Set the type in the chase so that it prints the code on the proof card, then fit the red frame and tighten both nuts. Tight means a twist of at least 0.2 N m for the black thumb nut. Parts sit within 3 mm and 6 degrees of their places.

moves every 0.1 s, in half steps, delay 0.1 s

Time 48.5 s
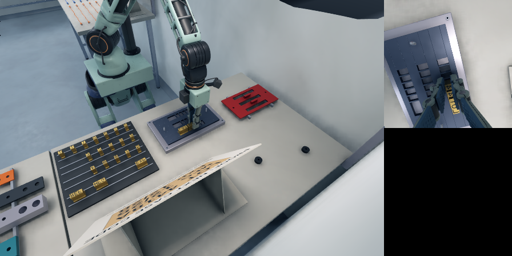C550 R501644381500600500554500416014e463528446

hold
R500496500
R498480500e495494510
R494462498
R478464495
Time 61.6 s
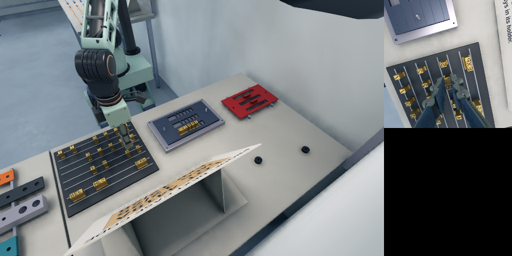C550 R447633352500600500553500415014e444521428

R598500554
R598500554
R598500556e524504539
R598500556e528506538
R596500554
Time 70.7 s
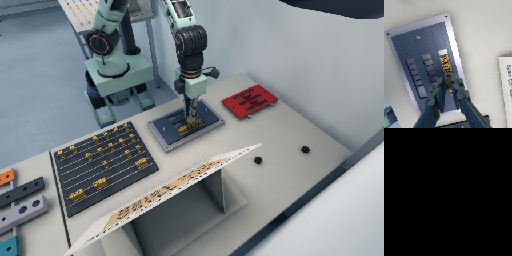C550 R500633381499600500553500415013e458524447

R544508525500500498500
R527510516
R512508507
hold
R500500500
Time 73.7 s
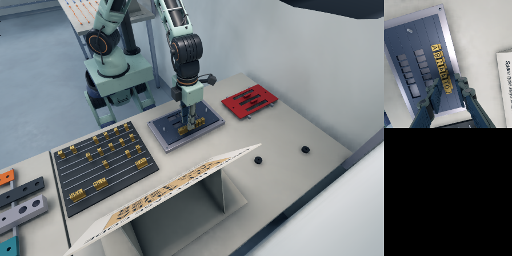C550 R493637374501600500553500415029e458525444

R416500433
R416500435e490504463
R414502433
R416502433
R414502431
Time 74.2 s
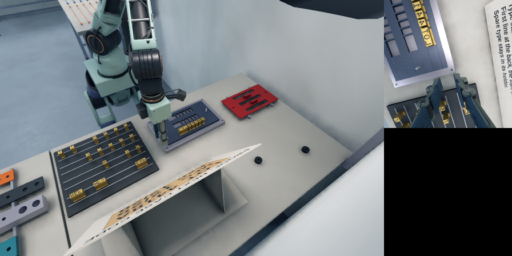C550 R470637356501600500553500415029e454525433

R416502433
R416502433
R416500433
R418500433
R418502433
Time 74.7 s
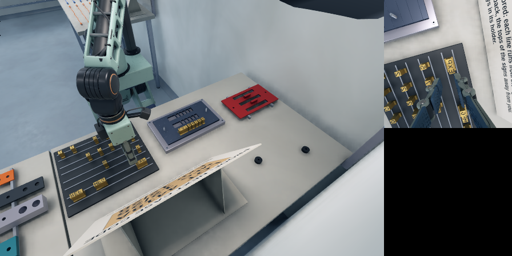C550 R447637338501600500553500415029e449528418

R422504437
R433504448
R447508459
R464512470
R477518481
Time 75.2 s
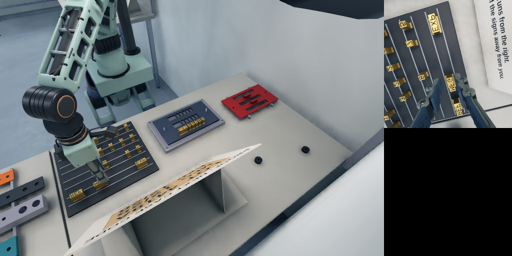C550 R428639323501600500553500415029e442534404

R492512493
hold
hold
hold
R498512498e510510495
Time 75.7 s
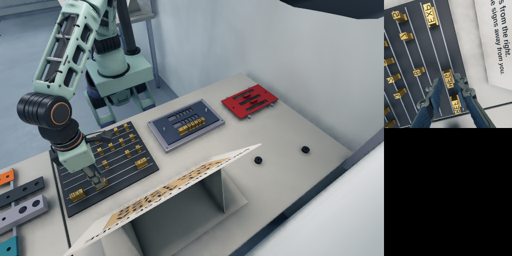C550 R426641322501600500553499415029e441536401

R498524496e511514489
R498528498e505512490
R498522500e501508492
R500516500e502506496
R500508500e500502498
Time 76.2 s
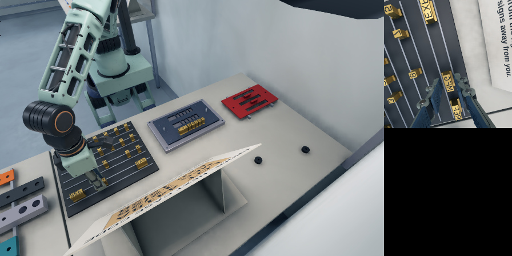C550 R426646321500600500553500415029e443539399

Re500502500
hold
hold
R502500500500500502483
hold
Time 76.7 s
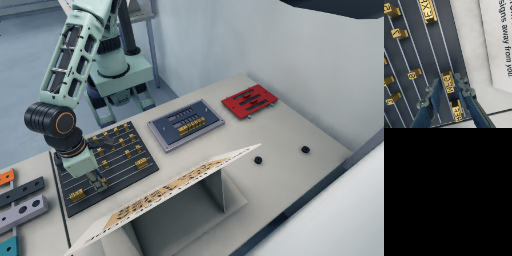C550 R426647321500600500553500415029e443539399

R500500500500500500500
hold
R498496500
R500474500
R502450500500500500496
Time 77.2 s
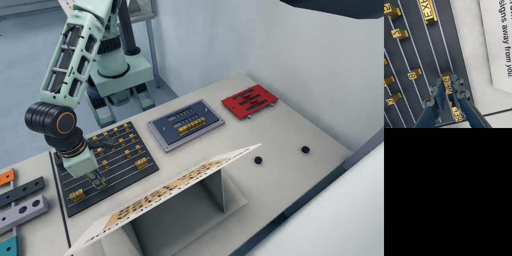C550 R426646322500600500553500415014e443539399

R511442509
R522448525
R541462546
R556476563
R571490576
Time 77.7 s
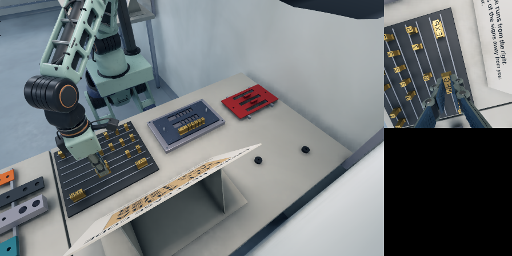C550 R432634328500600499553499415014e443532408

R575496581
R577498583
R577498583
R575500581
R575500581
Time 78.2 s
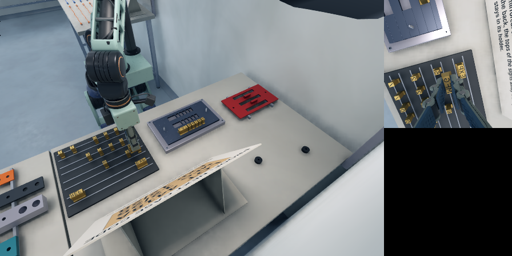C550 R453633350500600499553500415014e446523427

R575498581
R577498585e503486556
R575500581
R571500578
R562502568
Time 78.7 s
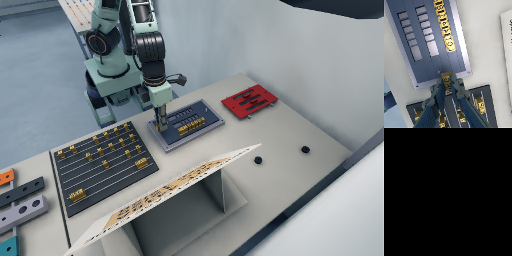C550 R474633372500600499553500415014e447519442

R552502557
R536508538
R523510523
R511508511
hold
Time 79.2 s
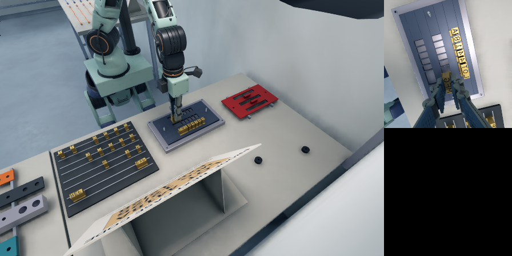C550 R485635384500600500553500415014e448518448

hold
hold
R502510502
R502520504
R502526502
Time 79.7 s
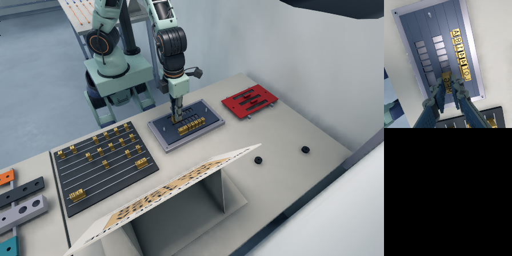C550 R485637384500600500553500415014e449519448

R500526500
R500522500
R500516500
R500512500
R500510500
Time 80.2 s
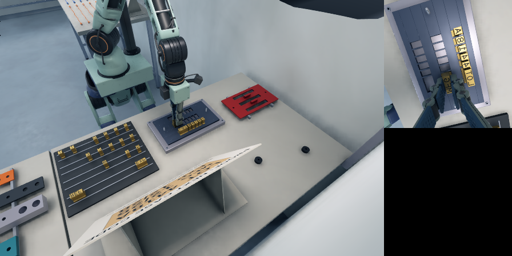C550 R485643384500600500553500415014e452521447

R500506500
R500504500500500500514
hold
hold
hold
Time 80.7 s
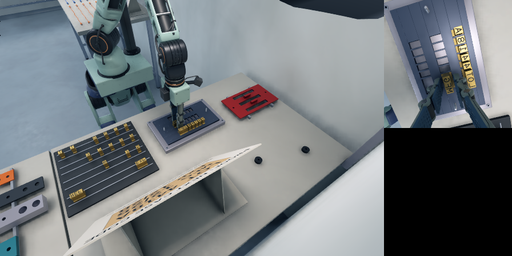C550 R485644384500600500553500415028e453521446

R500496500
R500480500
R496464498
R480464493
R459474487
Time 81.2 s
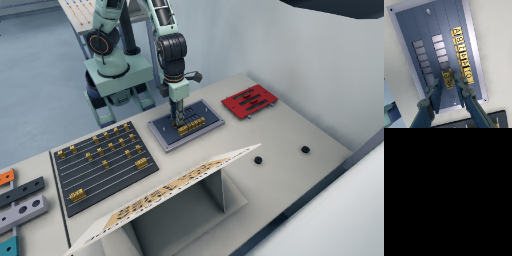C550 R485640384500600500553500415028e451520447

R433486478
R412494471
R402500468
R400502466e469490486
R398502466e473492486
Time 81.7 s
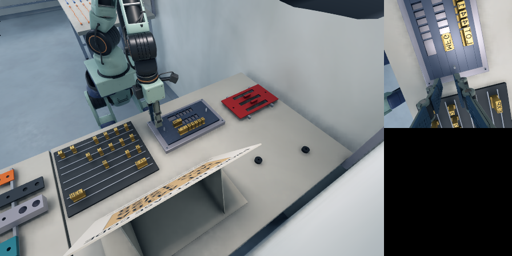C550 R466636378500600500553500415028e440515445

R396502466e475494482
R398500466e477494477
R396500466e480498475
R396502466e484500473
R398502466e488504469
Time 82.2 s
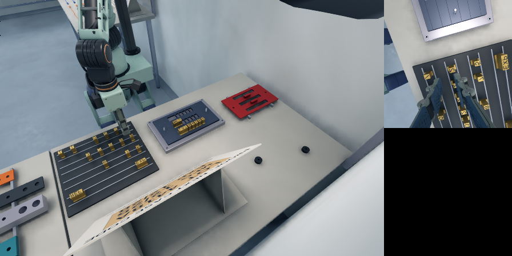C550 R435637369501600500553500415028e433514439

R398502466e492506464
R396502466
R398502466
R404502468
R420504473
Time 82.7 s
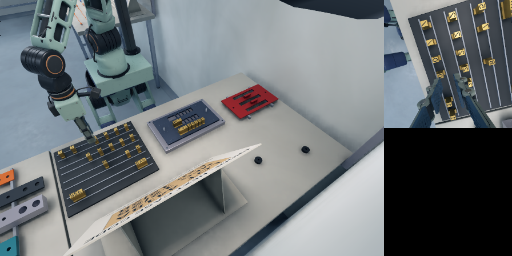C550 R407637360501600500553500415028e430516428

R435508480
R455514487
R473516492
R488512495
hold
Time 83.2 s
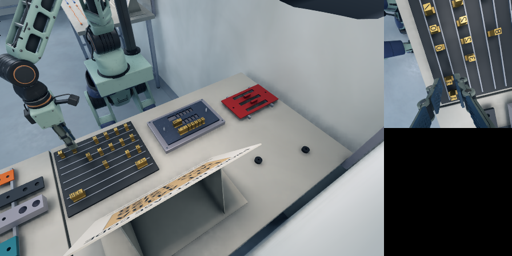C550 R393640356501600500553500415028e427519419

hold
hold
R500514500
R498526500
R498530500
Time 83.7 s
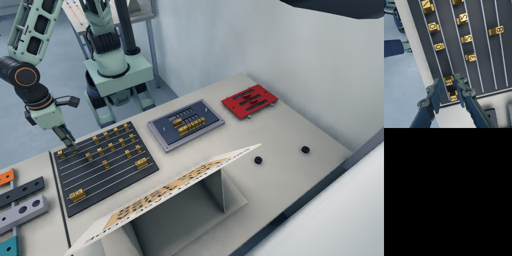C550 R393642355500600500553500415028e427520417

R498522498
R500514500
R500508500
R500504500
hold
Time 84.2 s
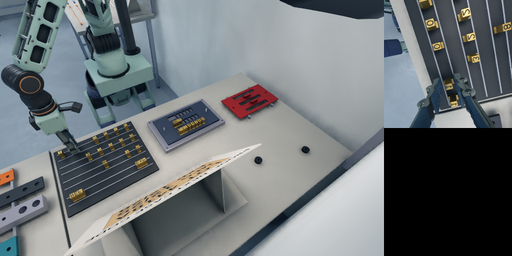C550 R393647355500600500553500415028e428522414

hold
R500500500500500500484
hold
hold
hold
R500496500500500500496
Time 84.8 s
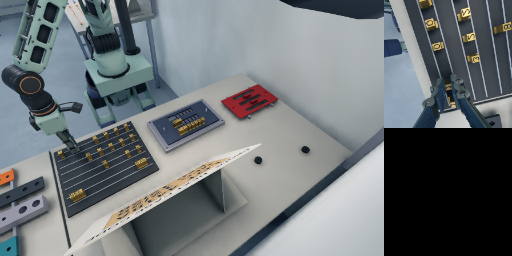C550 R393647355500600500553500415014e428522414

R500474500
R502452500
R512446505
R525450508
R549462517
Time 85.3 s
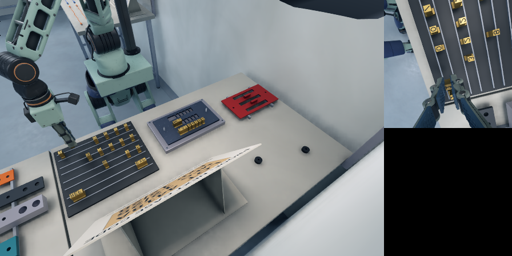C550 R395638356500600500553499415013e427518420

R574474523
R590488530e513486551
R600496534
R602500536
R602500536
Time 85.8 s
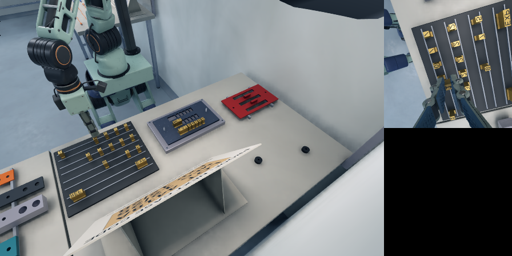C550 R414633362500600500553500415013e428514434

R602500536
R602500536
R604500536
R602500536
R602500536
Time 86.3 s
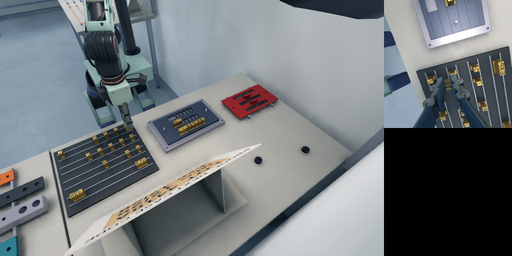C550 R444633373499600500553500415013e431512442

R604500536
R602500536
R600500534e539512520
R598500534e541514519
R596500534e539514518
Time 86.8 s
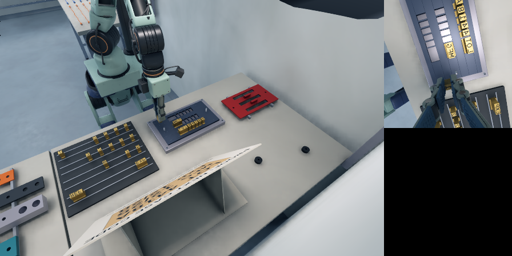C550 R472633382499600500553501415013e439514447

R582502529e535514514
R565504522
R547508515
R529512510
R514508505
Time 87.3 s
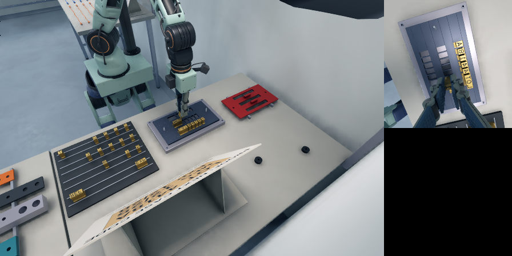C550 R490634388499600500553501415013e449519450

hold
hold
hold
R498512500
R498524502
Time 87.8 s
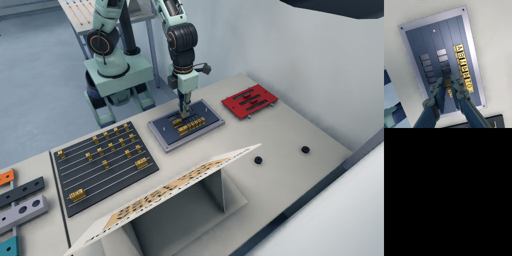C550 R492635388500600500553500415013e450519450

R500528502
R500526500
R500522500
R500516500
R500512500
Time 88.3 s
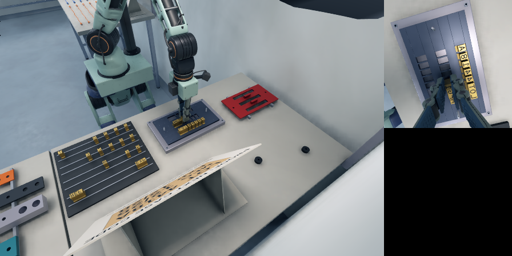C550 R492642389500600500553500415013e454521449

R500512500
R500508500
R500504500500500500515
hold
hold
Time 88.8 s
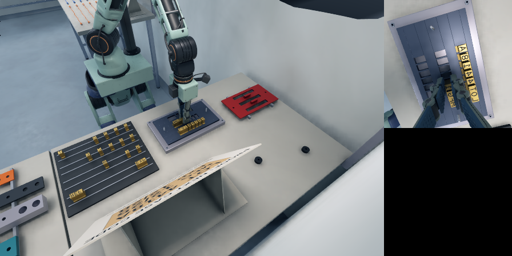C550 R492644389500600500553500415014e455522449

hold
R500498500
R498482500
R496466498
R486464495
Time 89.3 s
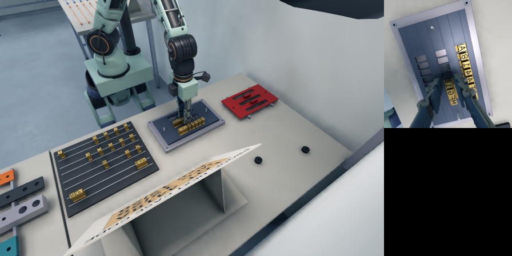C550 R491642389500600500553500415029e454522449

R471474488
R448486477
R428494468
R416498463
R407500462500498500500
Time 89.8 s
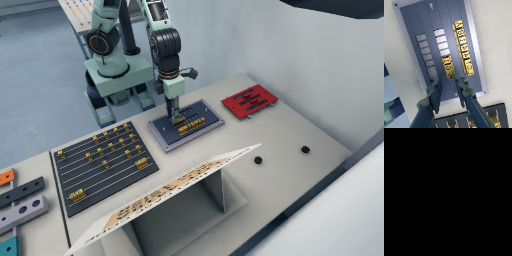C550 R479637383500600500553500415029e446517448

R405502462
R407502462
R414502463e487496483
R418504465
R432506470
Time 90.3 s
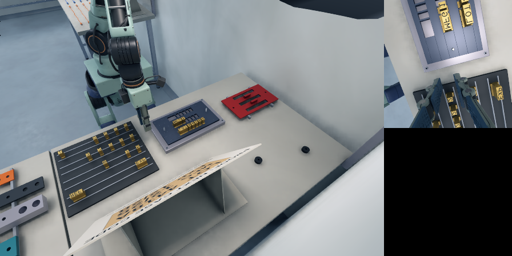C550 R456637374501600500554500416029e438515442

R442508476
R463514484
R477516491
R490510497
hold
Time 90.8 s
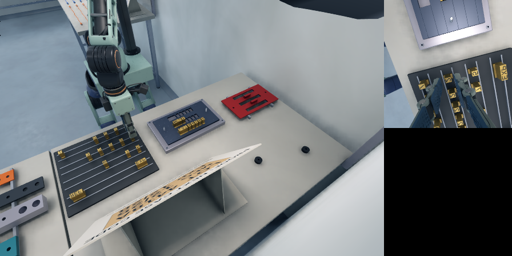C550 R442640369500600500554500416029e437515437

hold
R506514502
R508528503
R504532502
R500524500
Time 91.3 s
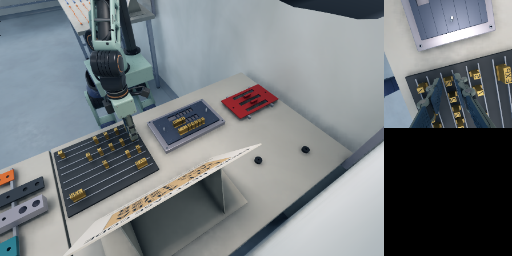C550 R443643369500600500554500416029e439517436

R500514500
R502508502
hold
hold
R498500500500500500483
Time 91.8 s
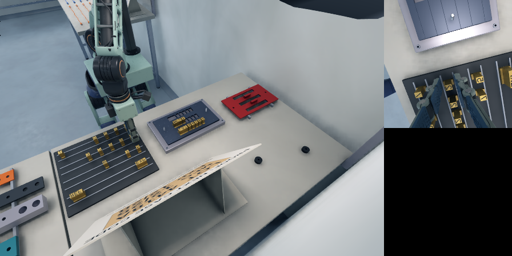C550 R444647369500600500554500416029e441518434

hold
hold
hold
R502494500
R502474500
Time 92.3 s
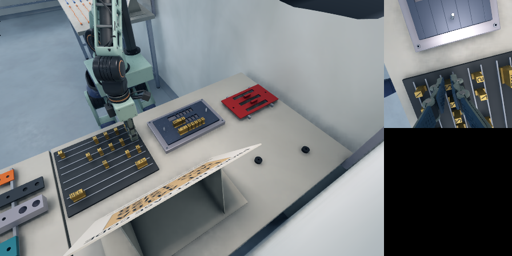C550 R443647369500600500554500416014e441518434

R502454500500500500497
R508446505
R525450510
R547462519
R568476528
